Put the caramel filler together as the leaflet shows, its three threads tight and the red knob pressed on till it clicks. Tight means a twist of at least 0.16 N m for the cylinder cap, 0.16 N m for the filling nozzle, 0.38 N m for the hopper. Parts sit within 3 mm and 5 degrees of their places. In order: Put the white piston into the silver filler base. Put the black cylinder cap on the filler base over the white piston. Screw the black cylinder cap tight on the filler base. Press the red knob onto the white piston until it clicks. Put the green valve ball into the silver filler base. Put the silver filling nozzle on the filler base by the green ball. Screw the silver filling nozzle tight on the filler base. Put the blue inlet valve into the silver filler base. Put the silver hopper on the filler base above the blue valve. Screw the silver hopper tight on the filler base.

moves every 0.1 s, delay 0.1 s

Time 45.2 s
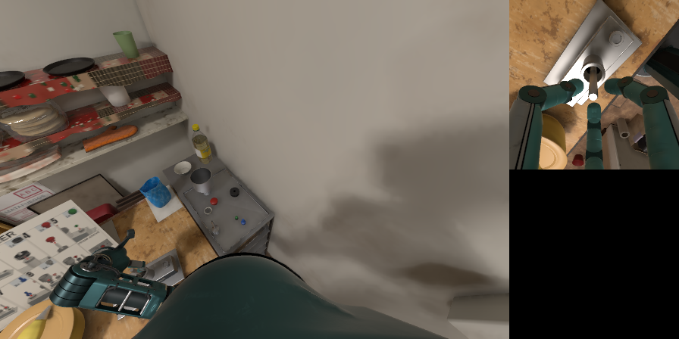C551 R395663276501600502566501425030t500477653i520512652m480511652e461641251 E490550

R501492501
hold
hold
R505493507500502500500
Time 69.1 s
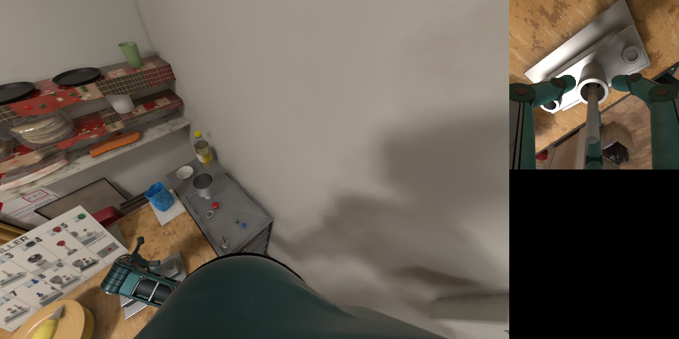C551 R396690276500600500576500435044t500469651i525515651m474515651e471646249 E490550

R499500500500554500500i502501501m498501501
R499499500500554500500t500506498i491495497m509495497
R499499500500554500500t500502500i499500500m501499500
R499500500500553499500t500505499i494497499m505497499
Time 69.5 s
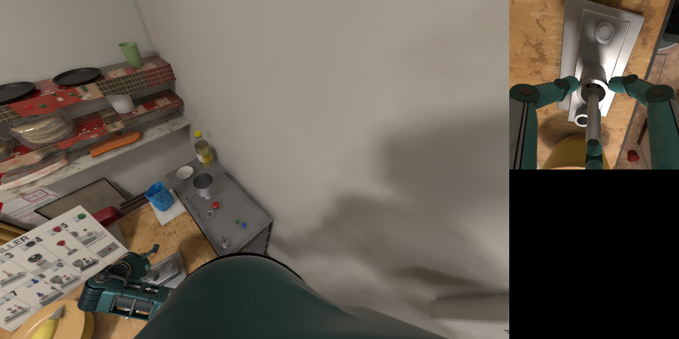C551 R395690277499600500505500400036t500473652i522513651m477513651e460641249 E490550

R500501500500549499500t500502499i497498499
R500500500500531499500t500501499i499499499m501499499
Rt500498500i501500500m499500500
Rt500497501i502501500m498501500
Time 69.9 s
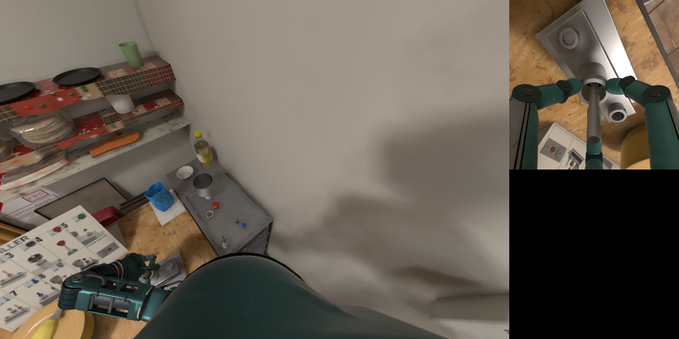C551 R395690277499600501450500413034t500474651i521512651m478513651e452637251 E490550

Rt500496500i503502500m497502500
Rt500496500i503502500m497502500
Rt500494500i507504500m494504500
Rt500492501i509505501m491505501
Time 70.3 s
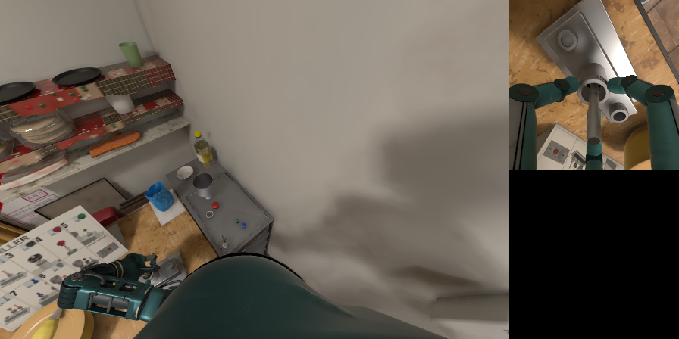C551 R395690277500600500450500413044t500468651i525515651m474515651e452637251 E490550

Rt500493501i508505501
R500500500500488500500m495503501
R499500500500467500500
R499500500500452500500t500499500
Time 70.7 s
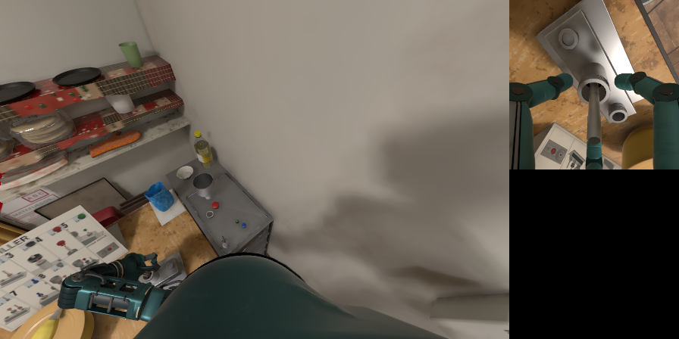C551 R395690277500600500463500407059t500462652i533519652m467519652e455639250 E490550

R500500500500447500500
R501499500500447501500
R501499500500448501500
R501500500500448501500
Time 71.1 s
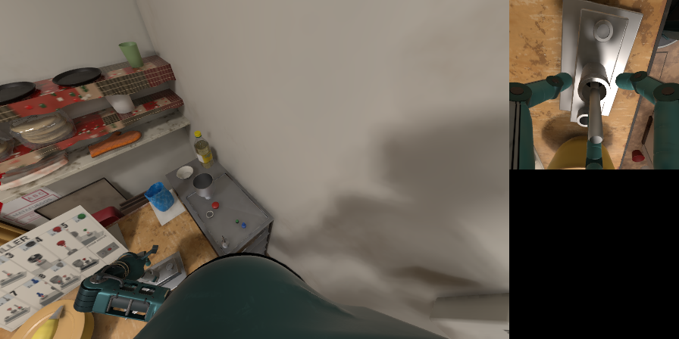C551 R395690277500600500540500408061t500461652i533519652m467519652e467644249 E490550

R500500500500447500500
R500500500500459501500t500505500i496498500m504498500
R500501501500480501500t500511500i491495500m509495500
R500501500500506500500t500504499i495497499m505497499
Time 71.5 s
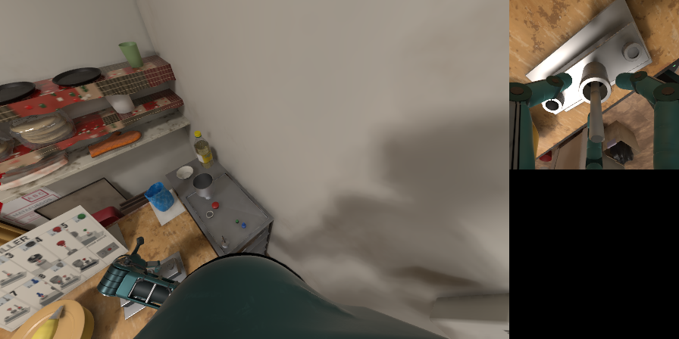C551 R395690276500600500588500452056t500464652i532518652m468518652e473646250 E490550

R500500499500533500500t500501500i500500501m500500501
R500500499500549500500t500503500i498499500m502499500
R499500500500553500500t500505499i495497499m505497499
R499500500500553500500t500512496i485491494m515492494
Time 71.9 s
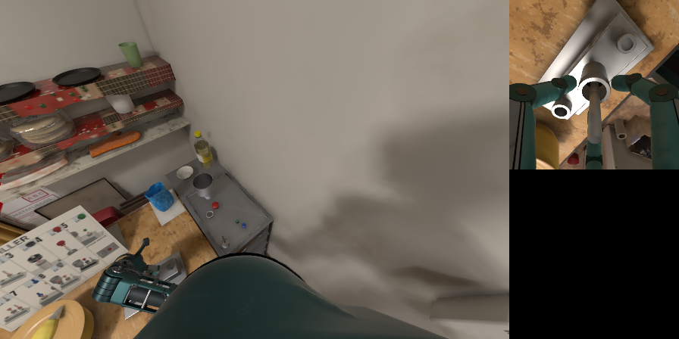C551 R395690276500600499545500410044t500470652i526515652m474515652e467644249 E490550

R499500500500554500500t500501501i498499501m502499501
R499500500500554499500t500503500i497498500m502499500
R499502500500554499500t500502500i498499500m500500501
R500502500500541499500t500502499i498499499m501499499
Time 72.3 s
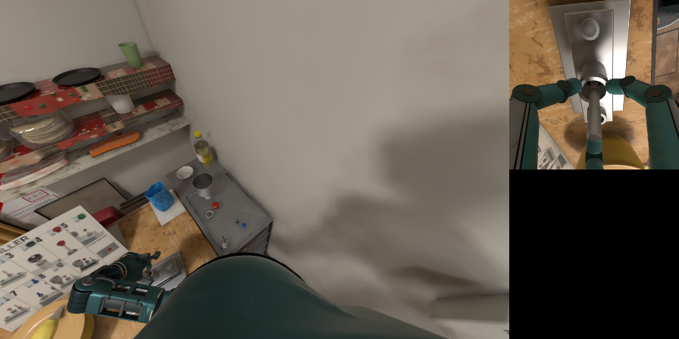C551 R394690277499600500475500403034t500474652i522513651m479512651e454638250 E490550

R500501500500519499500t500496500i504502500m495503500
R500502500500492499500t500488502i510506502m489507502
R500502500499467499500t500487502i512507502m487507502
R501501500499452500500t500490501i510506502
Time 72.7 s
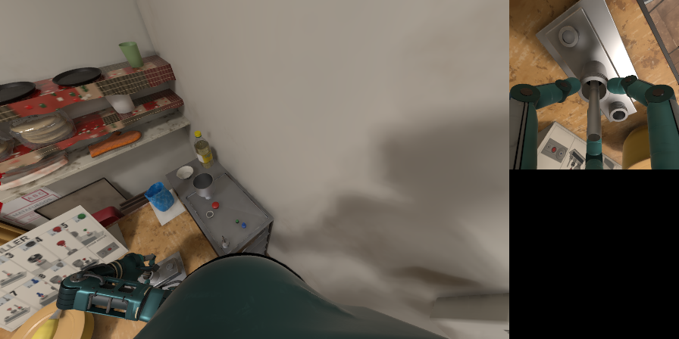C551 R395690277500600500471500404052t500465653i529517652m471517652e455638250 E490550

R502500500500447500500t500496500
R501499500500447501500i502501500
R500499500500448501500
R501500501500448501500
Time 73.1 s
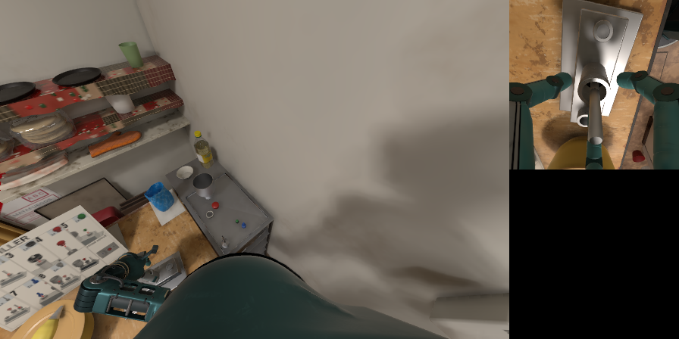C551 R394690277500600500540500408062t500461653i534520653m467519652e467644249 E490550

R501501501500447500500
R500500501500459501500t500506500i495497500m505497500
R500500500500479501500t500511500i490494500m509495500
R500500500500506500500t500505499i493496499m506496499
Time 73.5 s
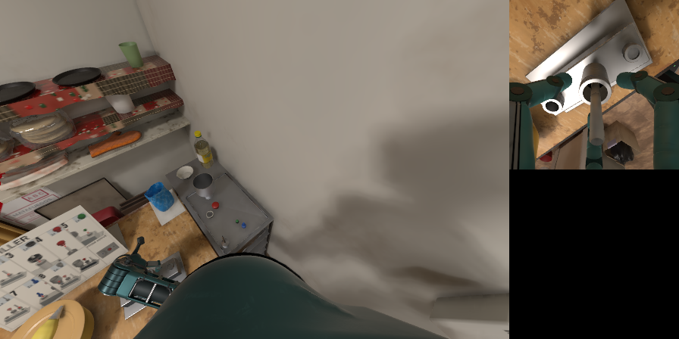C551 R395690276500600500589500453052t500466653i530517653m470517652e472646250 E490550

R501500499500533500500t500501500i499499500m501500500
R500500499500548500500t500503500i497499500m503499500
R499500499500553500500t500508498i491495497m508495497
R499500500500554500500t500502500i498499500m501499500
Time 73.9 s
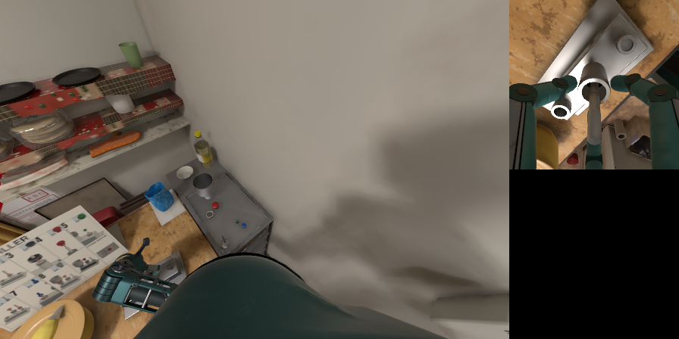C551 R395690276500600500554500416044t500470652i526515653m474515652e467644249 E490550

R500500500500554500500t500503499i497498499m503498499
R500500499500554499500t500504499i496497498m503498499
R500500499500554499500i494496498m505497499
R500500500500541499500t500502500i498499500m501499500
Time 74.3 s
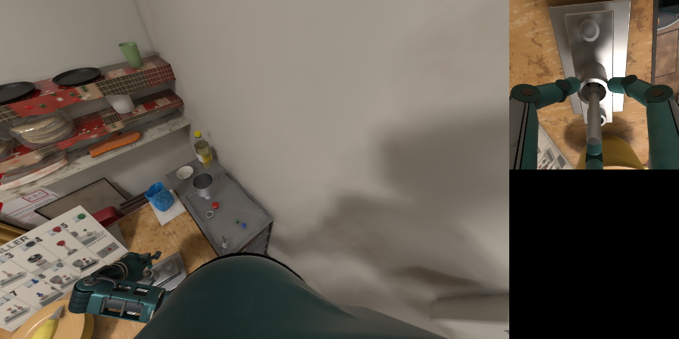C551 R395690276499600500475500403035t500473652i522513651m478512651e454638250 E490550

R500501500500519499500t500498501i502501502m497502501
Rt500496501i504502501
R500502500t500496500i504502500m496502500
Rt500496500i504502500m496502500
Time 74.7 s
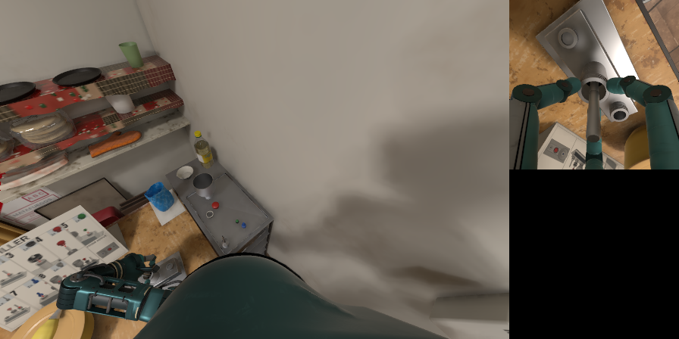C551 R395690277500600501450501413039t500471652i524514652m477513651e451636251 E490550

Rt500497500i504502500m496502500
Rt500492500i508505501m492505501
hold
R501500500500495500500t500494500m494503501
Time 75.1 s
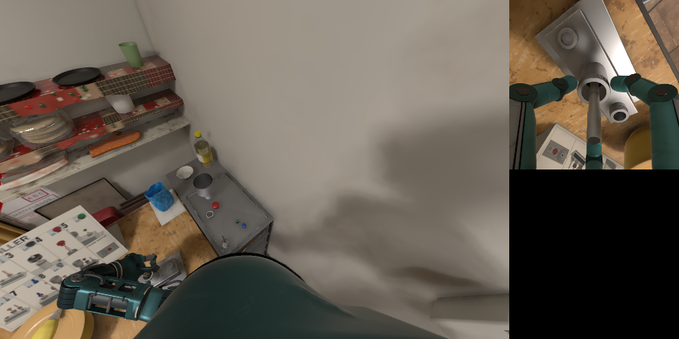C551 R395690277500600500450500413052t500465652i530517652m471517652e451636251 E490550

R501501500500476500500
R500501500500457500500
R501500500500449500500m499501500
R501499499500447500500
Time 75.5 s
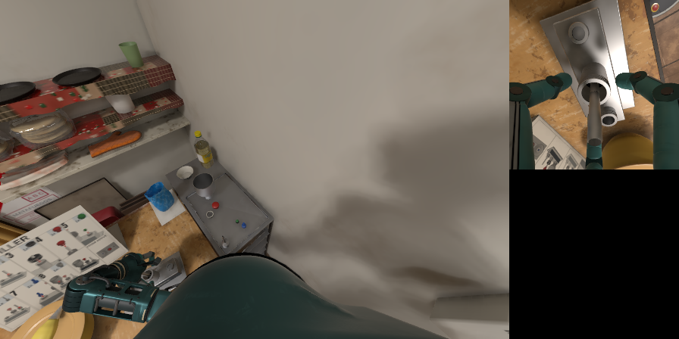C551 R395691277500600500503500400061t500461652i533519652m467519652e460641249 E490550

R501499499500447500500
R501500500500448501500
R500501501500448501500
R500500501500452501500t500503500i497498500m503499500
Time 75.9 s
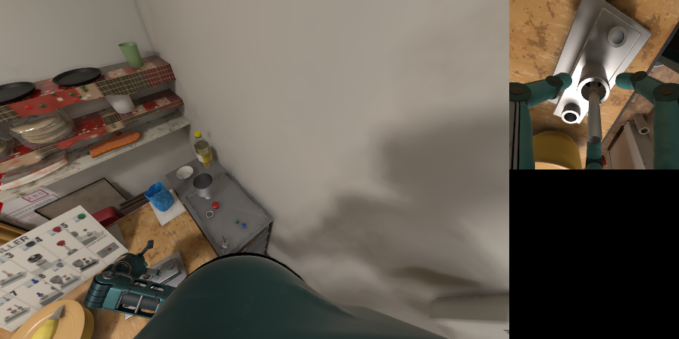C551 R395691276500600500566500425061t500461652i533519652m466520652e471646250 E490550

R500500500500471501500t500508500i494496500m507496500
R501500500500494500500t500510500i496497500m509495500
R501501500500522499500t500504500i496497500m504498500
R500501500499544500500t500504500i496498500m504498500
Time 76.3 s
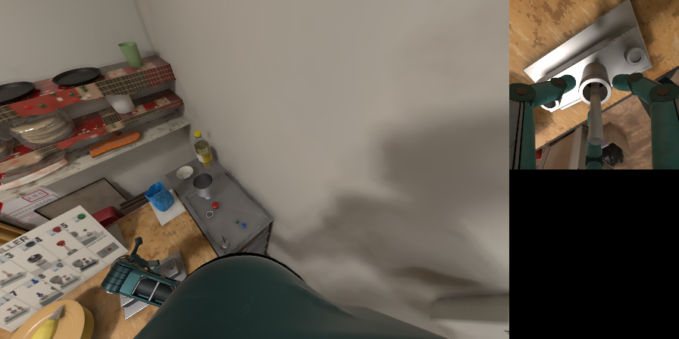C551 R395691276500600500581500441046t500470652i528516652m473515652e472646250 E490550

R499500500500553500500i495497499m504498499
R499500500500554500500t500509497i488493496m511493496
R499500500501554500500t500502499i497498499m502499499
R500500500500554499500t500506498i492496497m506496498
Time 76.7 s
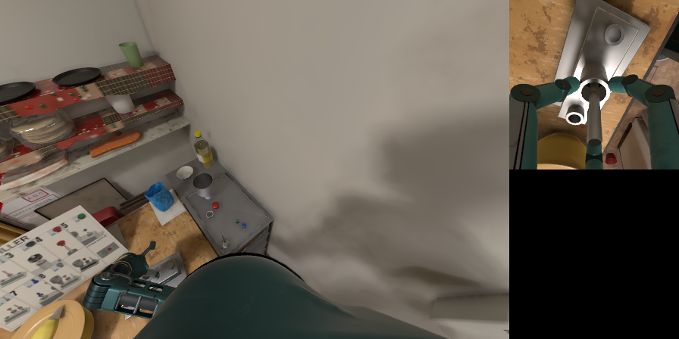C551 R395691277499600499523500403036t500473651i523513651m478513651e462642249 E490550

R500501500500554499500t500508497i489493495m509495496
R499501500500548499500t500505499i494496498m505497498
R500501500500528499500t500499500i501500500m499500500
R500503500500504499500t500494502i504502502m496502501
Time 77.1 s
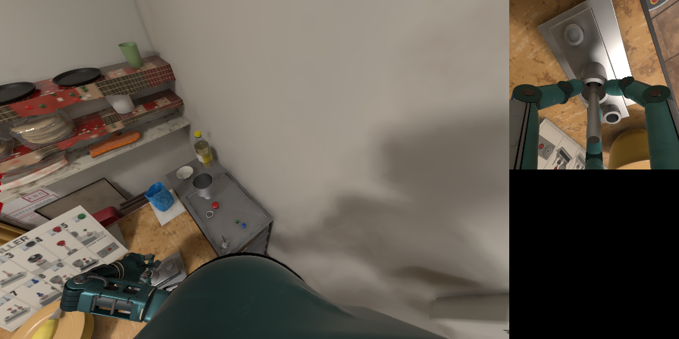C551 R395690277499600501451500413028t500478650i520511650m481511650e451637251 E490550

R500503500499477499500t500493502i505503502
R501504500499456500500t500493502i506503502m496503501
R501503500500447500500t500495501i504503501m496502501
R501501500500446500500t500492500i507504500m493504501
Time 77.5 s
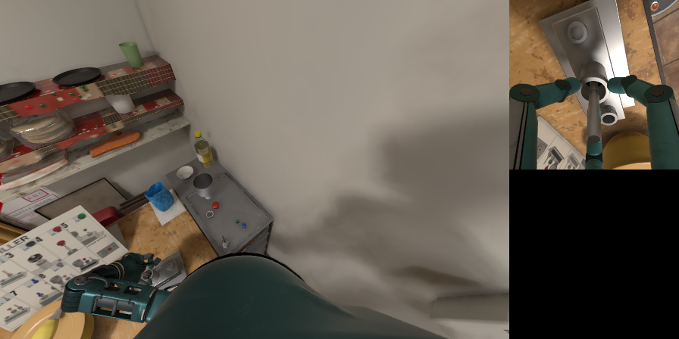C551 R395691276500600500492500400040t500470652i525514652m477513651e460641249 E490550

R501500500500447500500t500490500i508505500m491505501
R501500501500447501500t500493500
R500500501500447501500t500497501m495503501
R500500501500452501500t500503501i497498501m502499501
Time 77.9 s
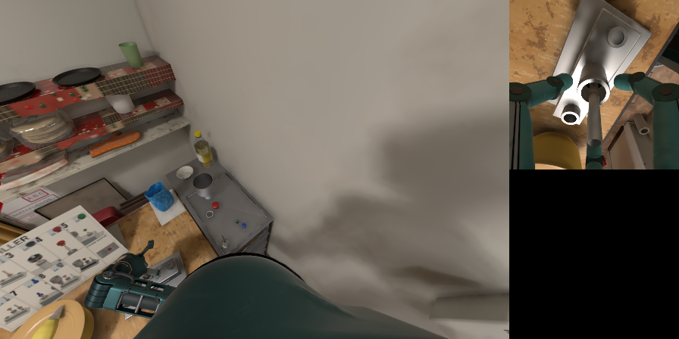C551 R395691276501600500574500432060t500461652i533519652m468519652e471645250 E490550

R500500500500471501500t500509501i492495501m506497501
R500500500500495501500t500502500i498499500m503498500
R500500499499523500500t500509497i489494496m511493496
R500500498499544500500t500504500i496498500m504498500
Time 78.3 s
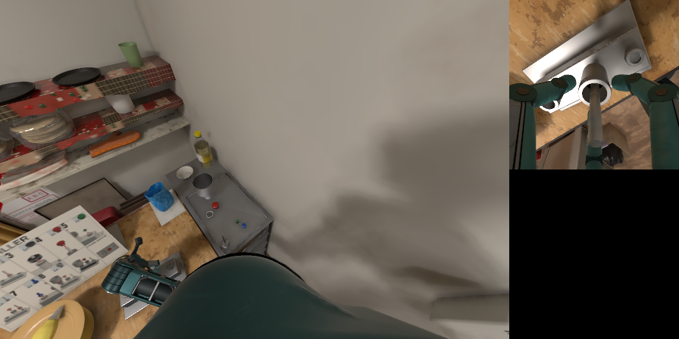C551 R395691276500600500585500447049t500466653i528516652m472516652e472646250 E490550

R499500499500552500500t500506499i494496499m506497499
R499500500501553500500t500509497i488493496m510494496
R499500501501554499500t500516493i480488489m519489490
R499500500500554499500t500514494i483490491m515491492
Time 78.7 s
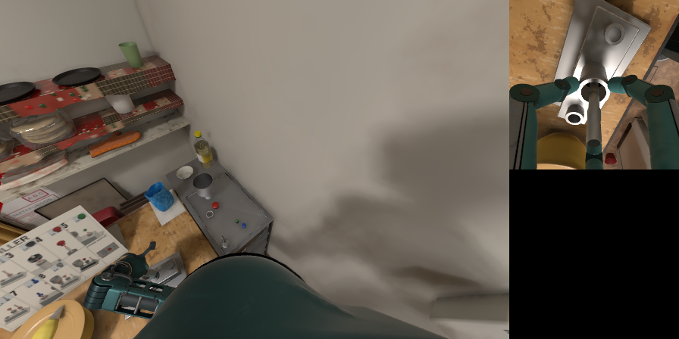C551 R395691276499600500524500403035t500473651i523513651m479512650e462642249 E490550

R500502500500554500500t500508497i486492493m509495496
R500503501500549499500t500503499i491495496m507496497
R500504501499529499500t500498501i497498499m501499499
R500504501499510499500t500489503i508504502m492505502
